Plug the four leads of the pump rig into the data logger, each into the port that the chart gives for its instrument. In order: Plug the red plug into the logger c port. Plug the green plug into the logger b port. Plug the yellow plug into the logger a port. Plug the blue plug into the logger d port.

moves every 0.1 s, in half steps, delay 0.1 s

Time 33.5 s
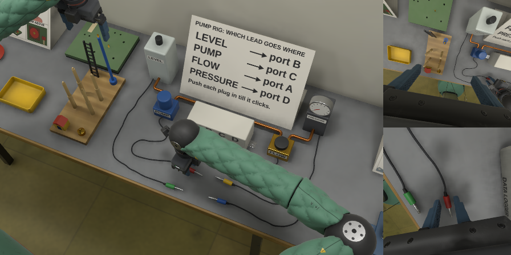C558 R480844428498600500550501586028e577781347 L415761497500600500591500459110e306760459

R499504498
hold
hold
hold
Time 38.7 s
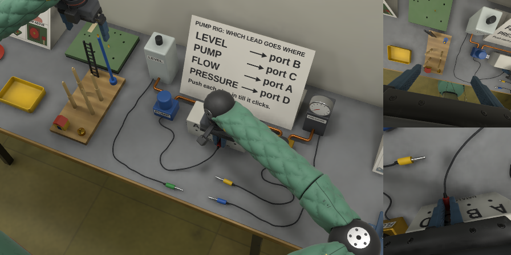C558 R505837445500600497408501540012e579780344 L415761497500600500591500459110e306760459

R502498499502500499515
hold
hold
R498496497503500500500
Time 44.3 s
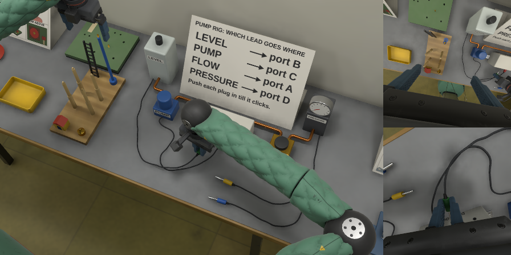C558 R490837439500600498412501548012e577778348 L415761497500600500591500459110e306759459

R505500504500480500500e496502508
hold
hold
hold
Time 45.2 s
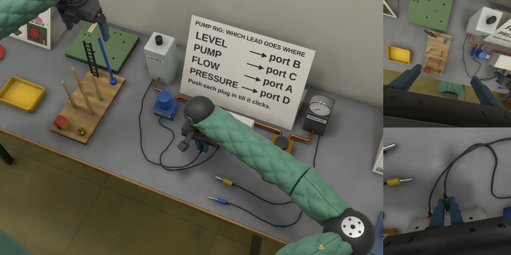C558 R491837441500600497408501540012e576778349 L415761497500600500591500459110e306759459

R506498508
R505498507
R506498508
R505496511
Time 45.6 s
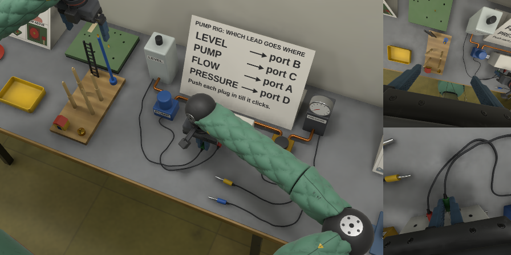C558 R492838443500600497408501540012e576778350 L415761497500600500591500459110e306759459

R505496511
R506496508
R506494508
R505496511
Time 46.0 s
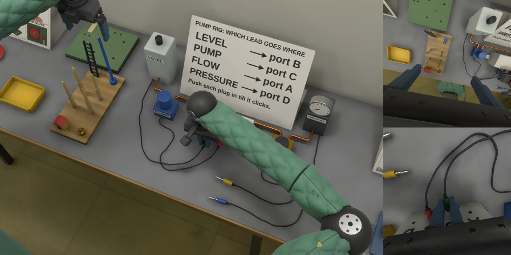C558 R493838446500600497408501540012e575778351 L415761497500600500591500459110e306759459

R505496511
R507496510
R508496511
R508496514
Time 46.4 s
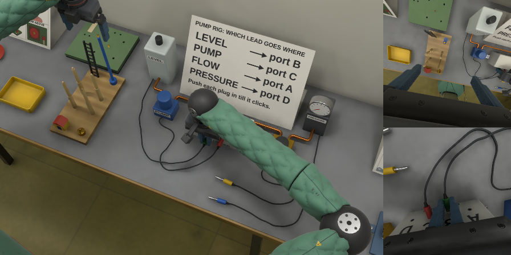C558 R494838447500600497408501540012e575778352 L414761497500600500591500459110e306759459

R508496514
R508496514
hold
hold
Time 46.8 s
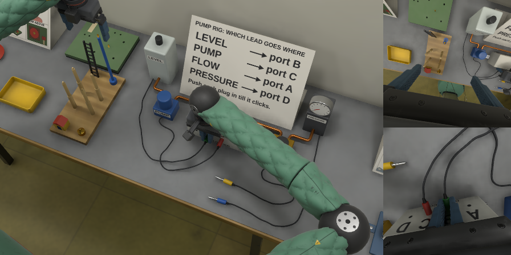C558 R495838449500600496408501540012e574778353 L415761497500600500591500459110e306759459

hold
R504496502
R502494499504500499515
hold
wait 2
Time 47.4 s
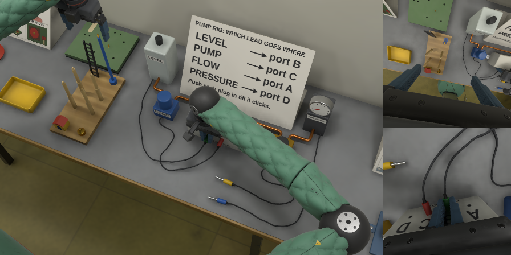C558 R495838449500600498408501540028e575778352 L415762498500600500591500460110e306759459

hold
R499490496500502500500
R501480494500506500500
R507468483500520500500
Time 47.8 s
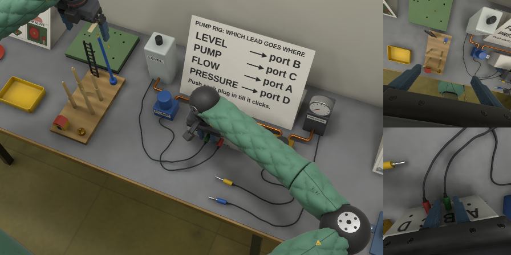C558 R495836449500600498409501541027e575777352 L415761497500600500591500459110e305759459

R517464468500538500500e513484476
R527474449500562500500
R534486434500582500500
R537494425500588500500
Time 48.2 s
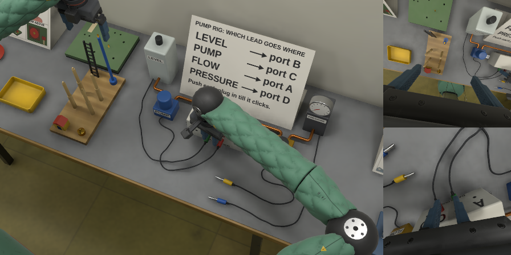C558 R498831441500600498429501570027e580775342 L414761497500600500591499459110e306759459

R538494422500590500500e532498428
R535498421500590500500
R535500424500592500500
R532512431500588503500
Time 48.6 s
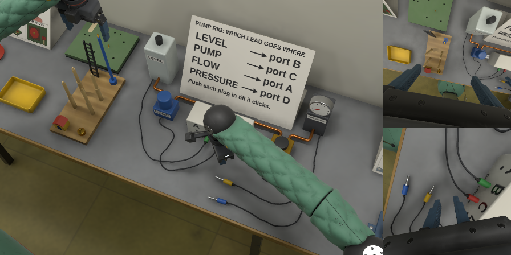C558 R506831425499600499488500599027e586774325 L415761497500600500591500459110e306759459

R527520442500580503500e518514443
R517520461500562500500e508506470
R507514478499542498500e503506490
R500508490499520498500
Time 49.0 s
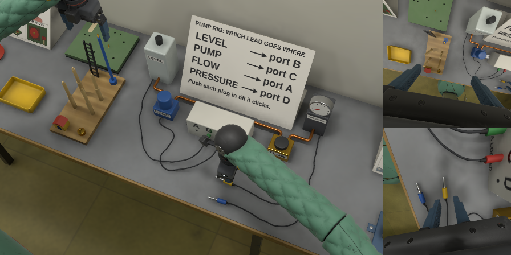C558 R511834416498600501536500593027e589776316 L415761497500600500591500460110e306759459

R500500497500506500500
hold
hold
hold
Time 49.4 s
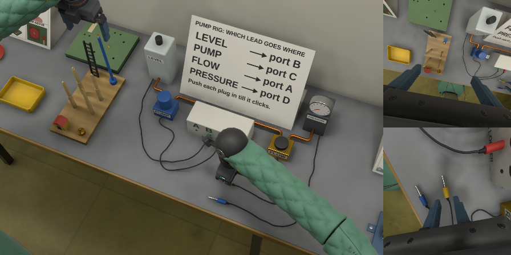C558 R511836415498600500545501589027e589776315 L415761497500600500591500459110e306759459

hold
R497498500
hold
R497496500
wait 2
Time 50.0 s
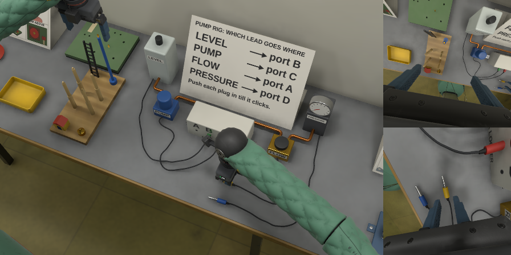C558 R511836415498600500545501590027e589776315 L415761497500600500591500459110e306759459

hold
R499508498
R497522500500502500500
R497532500500504500500
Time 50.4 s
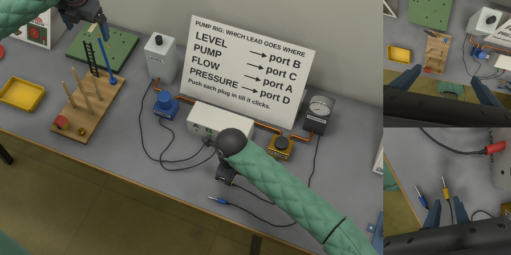C558 R510838415498600500545501589027e589777316 L415761497500600500591500459110e306759459

R497534500
R496530498500502500500
R496522498
R496514498
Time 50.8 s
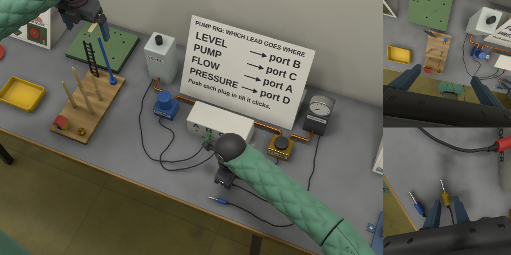C558 R510844415498600500547501589027e589780316 L415761497500600500591500459110e306759459

R498508497500500500472
R499502498
hold
hold
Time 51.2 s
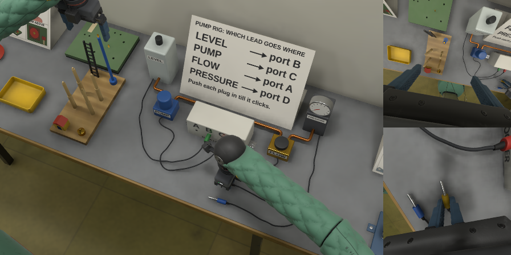C558 R510846415498600500547501588013e589781316 L415761497500600500591500459110e306759459

hold
R499496498
R497492500
R496484501
R491474504
R478458518e489484537
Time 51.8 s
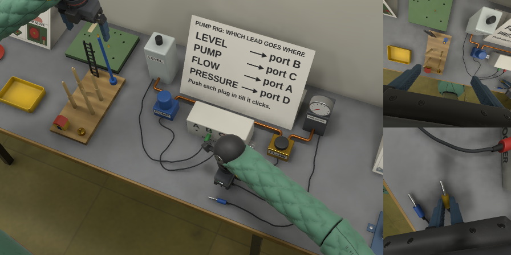C558 R509844416498600500547501588012e589780317 L415761497500600500591500459110e306759459

R464446535500504500500e481474560
R444454549500518500500e471478584
R430470557500536500500e465488596
R428484565502558499500e458492603
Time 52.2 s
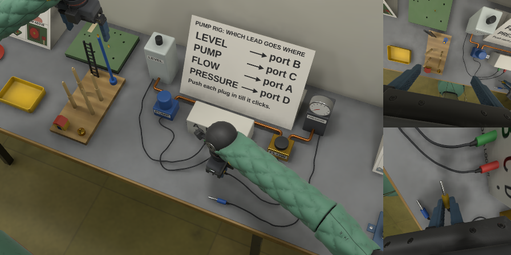C558 R501836424498600500554501584012e584775332 L415761497500600500591500460110e306759459

R432494567502576499500e454496601
R434494569501584502500e454496594
R436494565501586502500
R448496551502584499500
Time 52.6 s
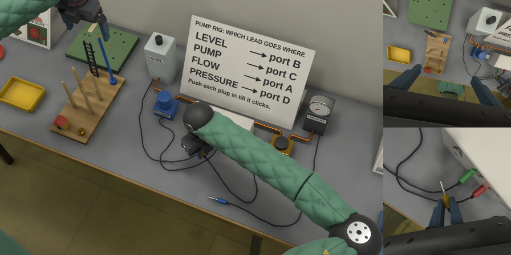C558 R488834438498600501587501549012e577773347 L415761497500600500591500459110e306759459

R461500535502584499500
R480508517503582500500e480506531
R493514505501578502500e492504513
R500512497501558502500e494512509
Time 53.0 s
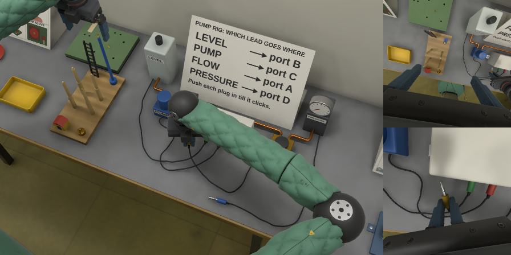C558 R480836447500600502598501482012e571772358 L414761497500600500591499459110e306759459

R502510496500536500500e496514508
R502504499500518500500
hold
R500498497
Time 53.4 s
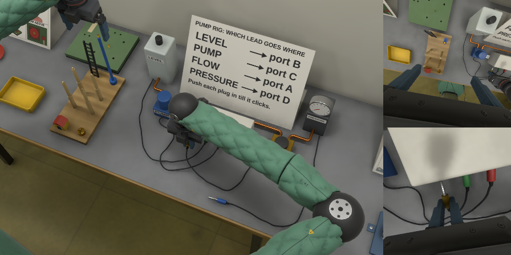C558 R480838447500600502592501460013e571773358 L414761497500600500591500459110e305759459

hold
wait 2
R502496496
R504498495
hold
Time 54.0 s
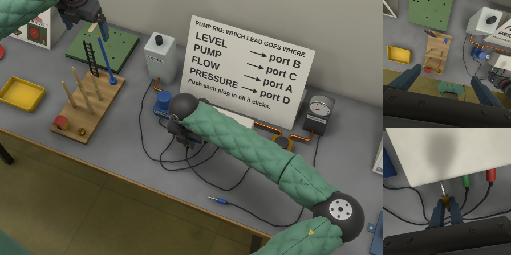C558 R481838446500600502592501460013e571773357 L414761497500600500591499459110e306759459

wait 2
R500496500
R501496504
R503496508
R505498507
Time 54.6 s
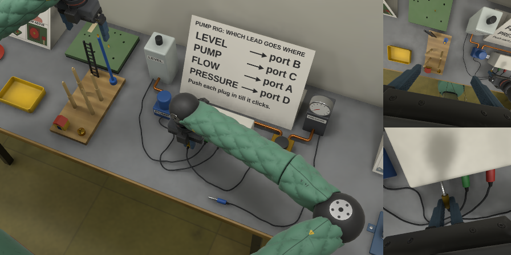C558 R481838447500600502592501460013e571773358 L414761497500600500591500459110e306759459

R505496507
R504496509
R504496509
R504496509
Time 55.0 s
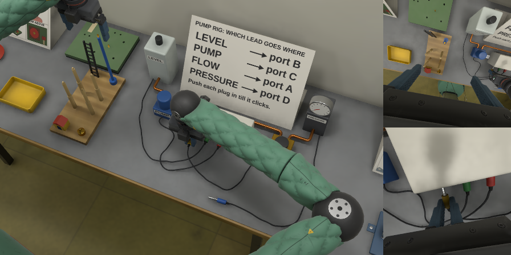C558 R482838449500600502591501459012e570773359 L415761497500600500591500459110e306759459

R504498509
R504498509
R504498509
R507498510
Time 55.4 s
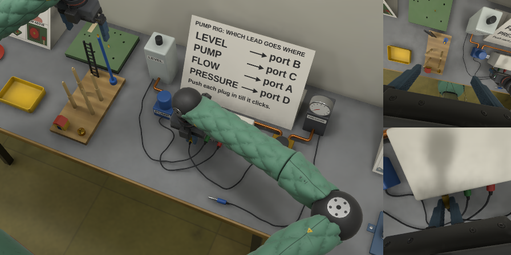C558 R483838451500600502591501459012e570773359 L415761497500600500591500459110e306759459

R505498511
R504498509
R505498511
R508498514
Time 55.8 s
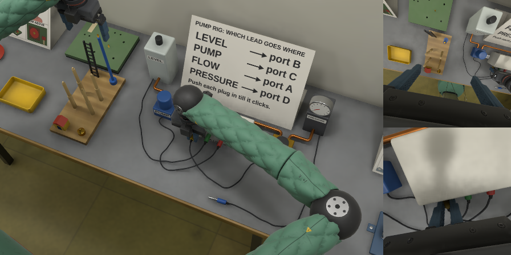C558 R484838453500600502591501460012e569774360 L414761497500600500591500459110e306759459

R508498514
R506498513
R504498509
hold
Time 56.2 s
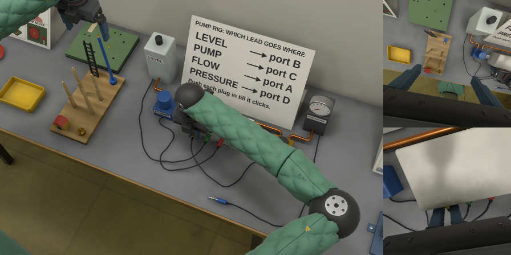C558 R485838455500600502592501460012e569774361 L415761497500600500591500459110e306759459

hold
hold
R502498503
R500496500502500499515
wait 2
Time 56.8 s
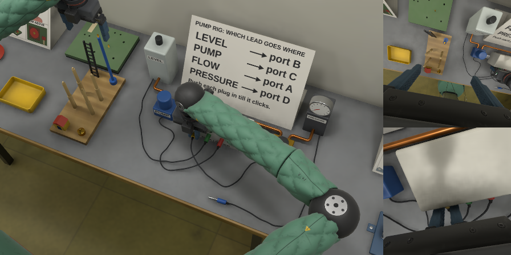C558 R485838455500600501592500460027e569774361 L415762498500600500591500459110e306759459

hold
R501494494
R501486494
R503478493501496502500
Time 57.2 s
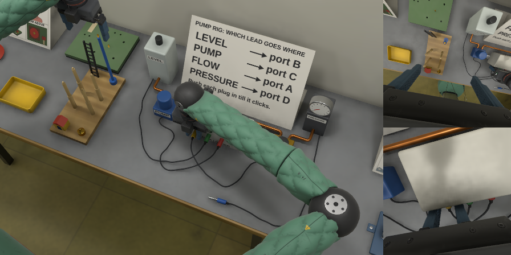C558 R485837455500600502592500460027e569773361 L414761497500600500591500459110e305759459

R506468481501484502500
R513462464500468500500
R525470438500448500500e528492456
R536486419500434500500
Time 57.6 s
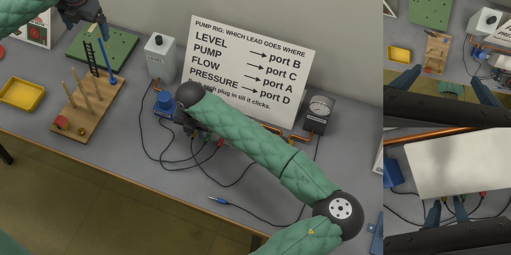C558 R486832451500600502596501471027e571771357 L415762497500600500591499459110e306759459

R539494406500428500500
R538494402500424500500
R538496405500424500500
R538498405497424500500e534512420
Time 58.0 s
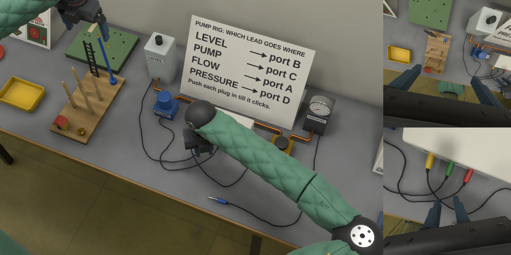C558 R493830433499600503597501523027e580772340 L415761497500600500591500459110e305759459

R536502406497426500500e533512415
R533506408500426500500e527516417
R532516414500426500500e524520419
R528524429498432501500e517524434
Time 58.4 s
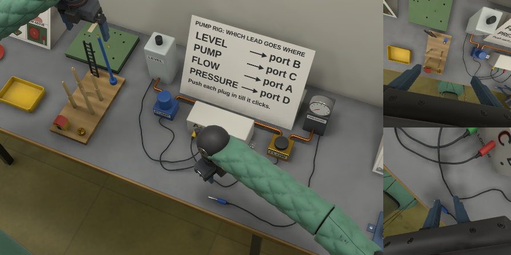C558 R501831410498600502565500576027e589775316 L415761497500600500591500459110e305759459

R519524450497448500500e514520454
R509514471499468498500
R502506486500484500500
R499500496
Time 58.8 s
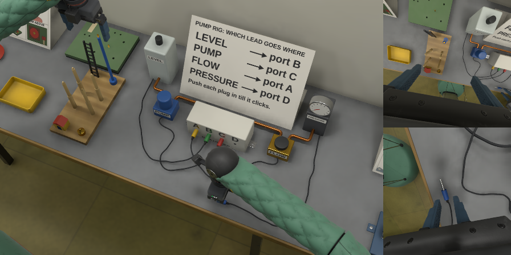C558 R504836401498600500538501593027e591777308 L415761497500600500591500460110e306759459

hold
hold
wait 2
R497498500
R496498501
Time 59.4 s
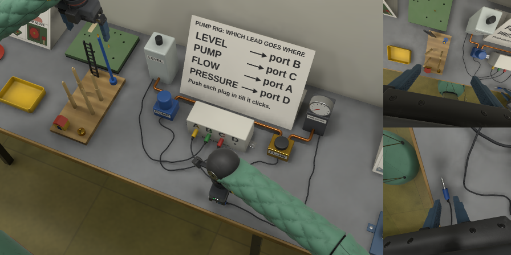C558 R505836400498600500536501593027e591777307 L415761497500600500591500459110e306759459

hold
hold
hold
R498510497
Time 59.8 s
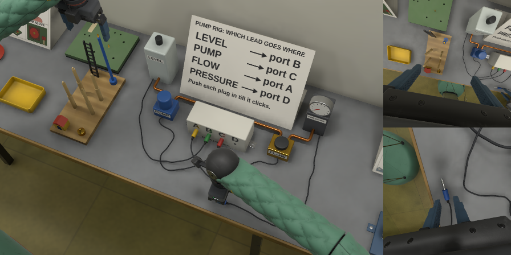C558 R504836401498600500536501593027e591777308 L415761497500600500591500459110e306759459

R498522494
R498530494499498498500
R499530496
R499526498
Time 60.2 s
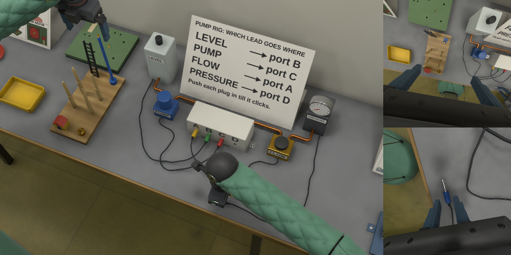C558 R504842400498600500535501594027e591780308 L415761497500600500591500459110e306759459

R499520498
R499512498
R499506498501500502472
R499502498
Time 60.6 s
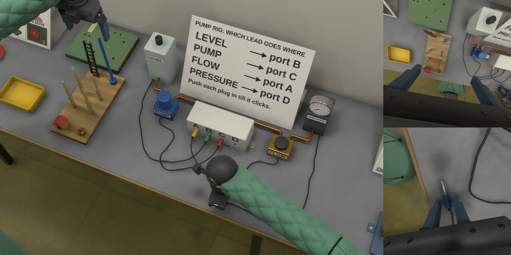C558 R504846400498600500535501594027e591782308 L415761497500600500591500459110e306759459

R499500498500500500500
hold
R499498498
R499496498
R499494498
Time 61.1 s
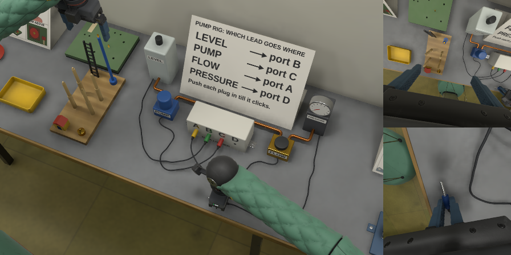C558 R504846400498600500535501594012e591782308 L415761497500600500591500459110e306759459

R498486501500502500500
R499474506500506500500
R501460522502524499500e495480523
R502452538502544499500
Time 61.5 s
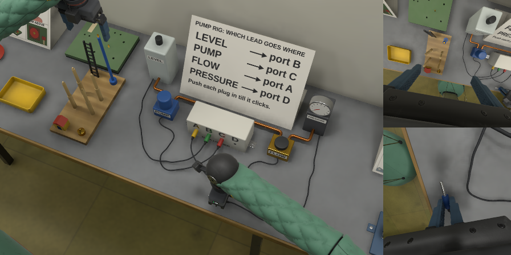C558 R504843401498600500539501592012e591781308 L415761497500600500591500459110e306759459

R505464553500564500500
R509482562500580500500
R509494565500588500500e486496554
R510496566502590499500e485494555
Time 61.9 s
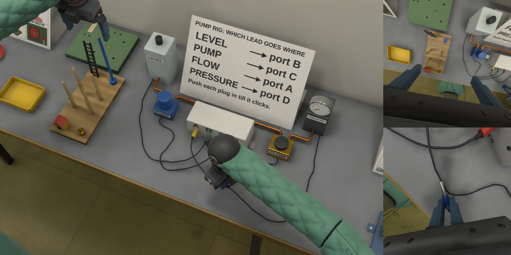C558 R507837415498600501584501554012e589777318 L415761497500600500591500459110e306759459

R508496563502590499500e485500552
R508496560502590499500e484498550
R509498555502586499500
R508500546502580499500
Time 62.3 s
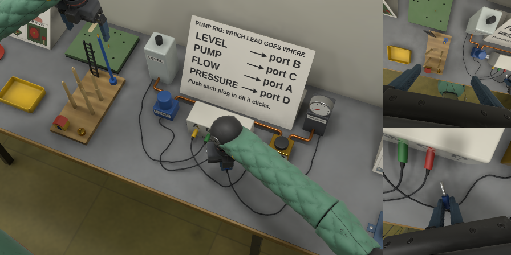C558 R509837427499600502600501499012e586776325 L415761497500600500591500459110e306759459

R506500530500562500500
R503502515500540500500
R501500504502520499500
hold
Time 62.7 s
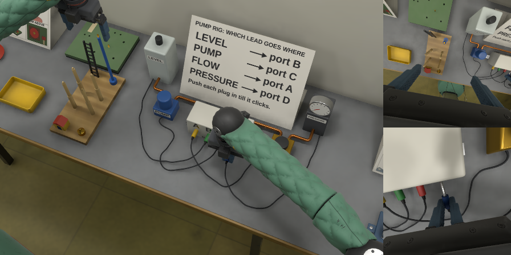C558 R511838433500600502592501461012e585777330 L415761497500600500591500459110e306759459

hold
hold
R503498500
R505498504
R504496509
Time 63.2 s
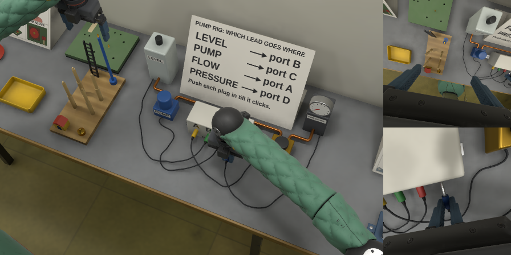C558 R511838434501600502591500460012e585777330 L415761497500600500591500459110e306759459

R503496510
R503498508
R503498508
R504496509501500502500
